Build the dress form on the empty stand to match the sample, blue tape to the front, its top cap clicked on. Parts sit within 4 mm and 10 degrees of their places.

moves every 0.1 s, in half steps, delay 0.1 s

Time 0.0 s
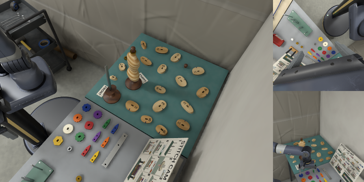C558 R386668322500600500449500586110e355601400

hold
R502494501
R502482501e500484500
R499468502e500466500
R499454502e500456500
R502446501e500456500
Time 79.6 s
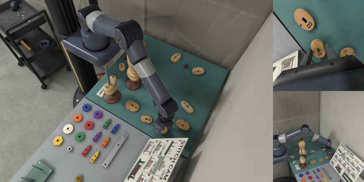C558 R531739351500600500577500564045e491628404

R465486591503556500500
R461502595503560500500
R459508591502560501500
R460520584500556500500
R465528572500550500500
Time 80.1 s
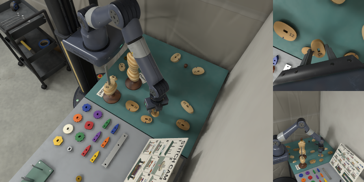C558 R522739373500600501598500520045e488614413

R476532547500534500500
R485532524500518500500
R492526509500508500500
R495518503500504500500
R497510500
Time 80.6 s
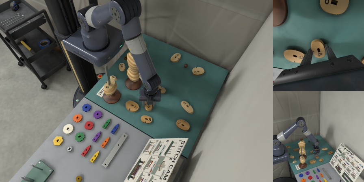C558 R518748382500600500600500497045e490615413

R500506500498500499517
R500502500
R499500502500500500500
hold
hold
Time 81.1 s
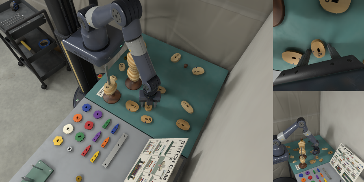C558 R518749382500600500600500496062e490616413

hold
R498478499503500500500
R501456498508500499500
R501442498524500499500
R502442501543500499500
R502450501557500498500
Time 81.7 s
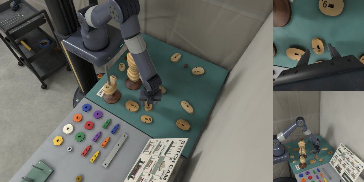C558 R518739381500599513600500496062e486613412

R499464504564500496500
R498480506564500496500
R498494506559500498500
R496510505545500499500
R495520506533500499500
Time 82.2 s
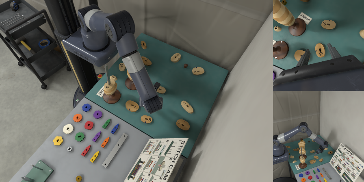C558 R518733382502578562600500496062e484632398

R498522506517500499500
R499520504506500500500
R497514503503500500500
R497508500
hold
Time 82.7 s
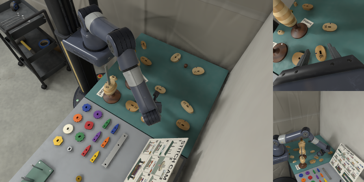C558 R518738383503570571600500496062e485640395

R499500502
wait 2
R499518507
R498536512
R498538509
R499528504
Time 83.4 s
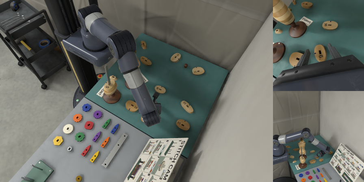C558 R518743384502570571600500497062e486643394

R499516502
R499508502
hold
hold
R499498502500502500480
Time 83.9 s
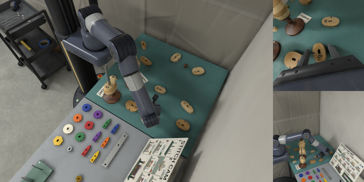C558 R518747384503570571600500496062e486645393

hold
hold
hold
hold
hold
R499494502500500500496
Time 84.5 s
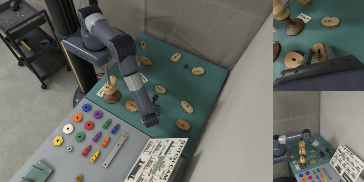C558 R518747384503570571600500496045e486645393

R499480502
R499462504
R496438505
R495422503500502500500
R490430502500504500500
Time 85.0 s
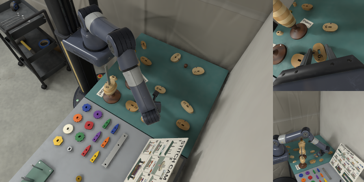C558 R517735385504571571600500495045e484635396

R490450502
R493474502
hold
R499498502
hold
R499494502500502500500
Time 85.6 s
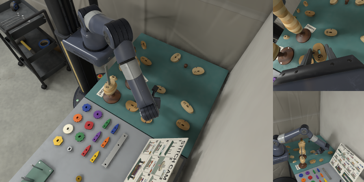C558 R516728385504570571600500494045e482630397

R494478500
R487456502498504499500
R474430509500508500500
R459408515500512500500
R449398517500516500500
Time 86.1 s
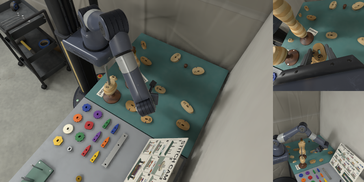C558 R511714386509571570599500487045e476617402

R443394518502518501500
R439396519503518500500
R437400522501520498500
R432406524502520501500
R428412523502520501500
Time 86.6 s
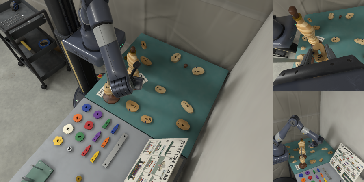C558 R493685392523571567595500467045e459596416

R421420525502522501500
R413428529500522500500
R410446529500520500500
R416468525500518500500
R433492517502514501500
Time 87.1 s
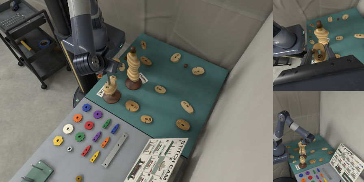C558 R472671398536571561587499450045e444584433

R457510511502508501500
R478518505
R490518502499502502500
R497512500
R500506500
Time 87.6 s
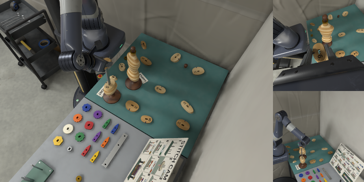C558 R466674400538571560584500447045e442584434

hold
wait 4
R502502501
hold
hold
hold
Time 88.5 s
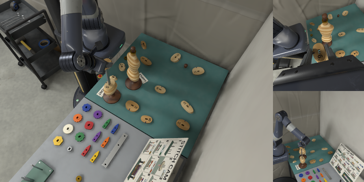C558 R466675400538571560585500447045e442584433

R499504502
R499508504
R499514504
R500518503
R499518502
R499514502
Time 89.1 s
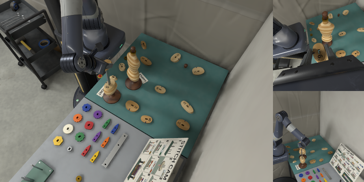C558 R466678400538571560585500447045e442585432

R500508503
hold
hold
R502528501
R502558501
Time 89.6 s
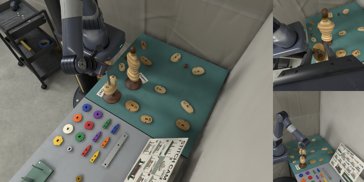C558 R466680400538571559584500446045e442586430

R500574500
R498576499
R500578500
R500578500
R500576500
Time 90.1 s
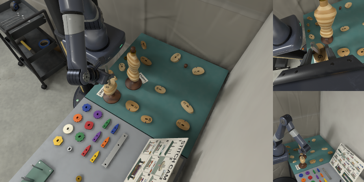C558 R466700400538570560585500447045e442594416

R500570500
R499552502
R499534502
R499520502
R499508502500500500514
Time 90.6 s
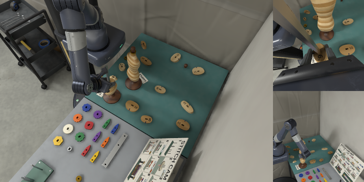C558 R466715400538571560585500447045e442601407

R499502502
hold
hold
hold
hold
R495482493499498502500
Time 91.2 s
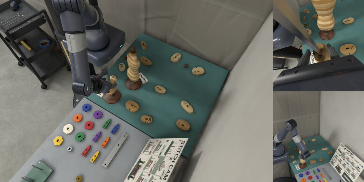C558 R466716400538571560585500447059e442601407

R492460485496494502500
R493430489492488504500
R500406503489480507519
R508396528486470507500
R513400553484460507500
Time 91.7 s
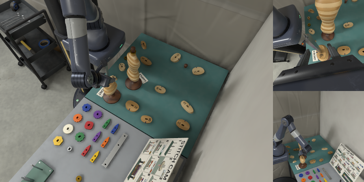C558 R465696400525577559592500460070e445589423

R514422583486452504500
R512448607490448502500
R507478616494446500500
R503502620500444500500
R506524617503444500500
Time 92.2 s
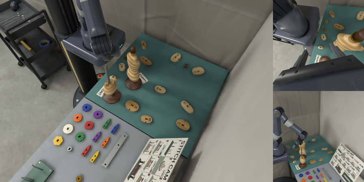C558 R468686431492583556599500513078e448578452

R511536611503444500500
R517544601501442498500
R523548587500444500500
R529554574498446499500
R534560562500446497500
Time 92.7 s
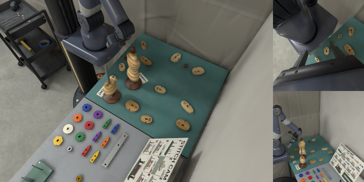C558 R473697454467583545582501558078e455578457

R544568547500442497500
R551576530500440497500
R546582510501438498500
R534584497503438503500
R513576485504440508500
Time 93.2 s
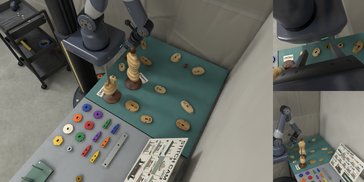C558 R484719460445582518532501595078e486590456

R494568474505440512500
R478560471503442515500
R471554473501448517500
R471544481500460516500
R478536486499472510500
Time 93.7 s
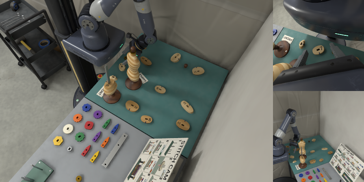C558 R479733454432573492488499599078e508607460

R485526490498484506500
R492520494497492503500
R498512496
R498506496500498500500
R497502497
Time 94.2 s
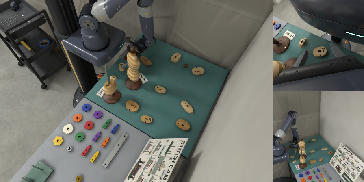C558 R477738452430570485479500598078e513612461

hold
hold
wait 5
R494518495500502500500
R491536492
R494536495
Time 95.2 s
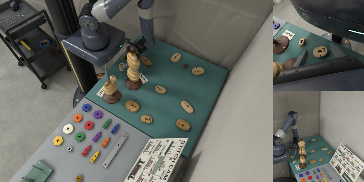C558 R476742451430570486480500598078e515616460

R497526497
R498516499
R497510500
hold
hold
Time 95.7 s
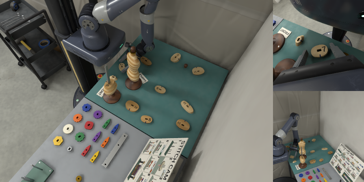C558 R476747451430570486480500598078e518621459

R498500499501500498481
hold
hold
hold
hold
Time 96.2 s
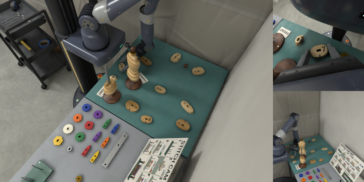C558 R476747451431571486480500598060e518621459

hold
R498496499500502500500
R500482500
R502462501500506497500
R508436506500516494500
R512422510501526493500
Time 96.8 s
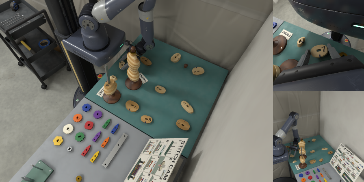C558 R478736452432573492489500599060e512612458

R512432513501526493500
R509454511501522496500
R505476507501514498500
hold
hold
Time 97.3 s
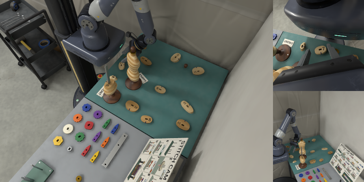C558 R480728454434575502503500600059e502601456

hold
hold
R496502499500500500519
R490514497500498506500
R481526494499498510500
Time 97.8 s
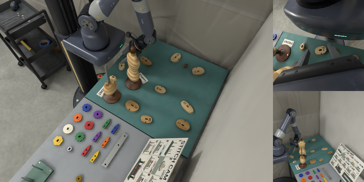C558 R479729454432574502502500600072e503603456

R485534496501498508500
R493536499
R498528499499500502500
R498518499
R500512500
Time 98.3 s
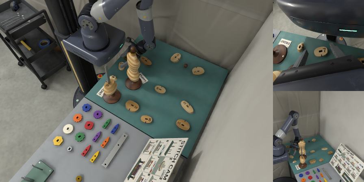C558 R477737453429570501502500600078e511612454

R500508500
hold
hold
hold
R492520501
R486540501
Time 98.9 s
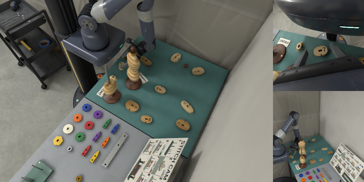C558 R477739453429571501502500600078e513614454

R489538501
R494526500
R496516499
R498508499
R498504499
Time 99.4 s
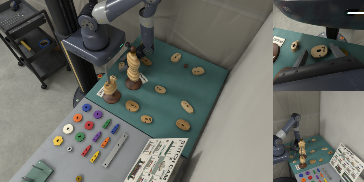C558 R475747454429570501502500600078e517621453

hold
hold
R497498500500500500481
hold
hold
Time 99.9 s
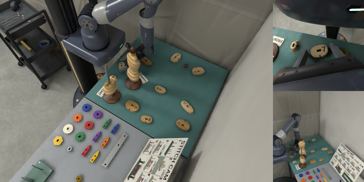C558 R475747454429570501502500600069e517621453

R500500500
R500496500
R500480500501502498500
R502458501501506496497
R510436506499516489500
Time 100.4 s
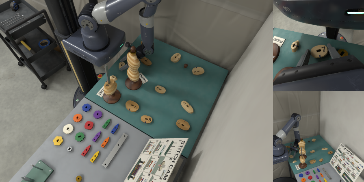C558 R476742454430571503504500600061e514616453

R518426513497526485500
R517436511499528486500
R512456508499522489500
R506476502500512494500
hold
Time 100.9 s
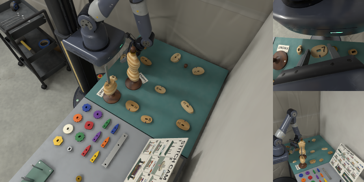C558 R480728456440579514523500597061e499599452

hold
hold
hold
R506486505500510497500
R517470511498520493500
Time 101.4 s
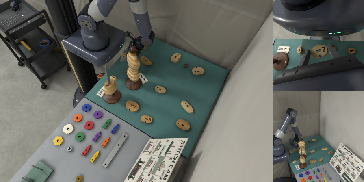C558 R481727457441579516526500597061e497598452

R525458516495536488500
R533454520493548486500
R532452521493556486500
R526450519493560489500
R511448512495562493500
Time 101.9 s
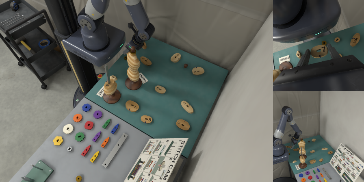C558 R488715462462586533565500576061e480587454

R500446506497564497500
R487446494502564501500
R476446485506562502500
R465446476510562503500
R459448468513562503500
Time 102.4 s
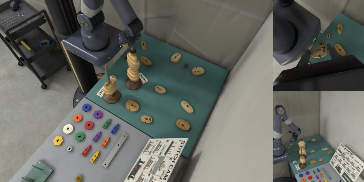C558 R484700460487585551597500526061e457579457

R460450461514560502500
R465450455513560500500
R472452450510560501500
R481454445508560499500
R491458440508560499500
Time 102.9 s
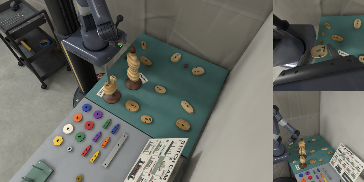C558 R476687447520579558595499468061e443577464

R496460434506562500500
R498464431504562498500
R497468429503562497500
R495470428503562497500
R492470425504562495500
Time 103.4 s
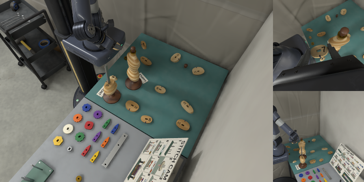C558 R475677428552576540561500420061e441576468

R488474427504562495500
R484478432501562496500
R482480435501564496500
R481482439501562496500
R481486442500562497500
